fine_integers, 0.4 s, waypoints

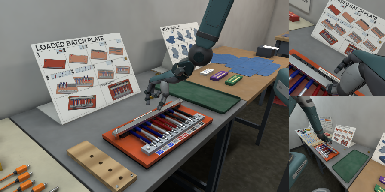R 513 -142 84, 20 21 -96, 74 -67 0, 21, tips 15 22 125, 16 72 125, 6 43 74. Base. Camera 570 596 460, -3 -91 -42, -100 1 5
51344,-14217,8447,-27373,-12218,-4086,2066,1531,2177,12456,1554,7165,12532,622,4322,7363,0,0,0

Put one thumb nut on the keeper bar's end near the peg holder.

51089,-29391,9426,-28257,-13268,-867,2133,1552,2159,12459,1544,7176,12529,647,4320,7426,4,0,0
